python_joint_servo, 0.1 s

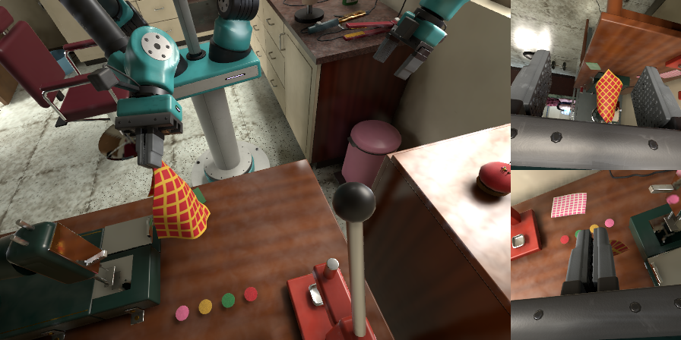R joints -10 39 105 -126 44 -50, 784 -157 298, 84 -28 -47, -31 -95 0, 2. L joints 16 37 73 11 75 -111, 642 432 234, -2 -53 -85, 100 -3 -1, 78. Camera 1113 -47 599, -62 12 -78, 32 94 -11
right.servo_j([-0.167, 0.682, 1.836, -2.207, 0.760, -0.878])
right.gripper.move(0.002)
left.servo_j([0.281, 0.647, 1.273, 0.200, 1.308, -1.940])
left.gripper.move(0.078)

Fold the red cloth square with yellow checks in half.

right.servo_j([-0.167, 0.681, 1.837, -2.208, 0.758, -0.878])
right.gripper.move(0.000)
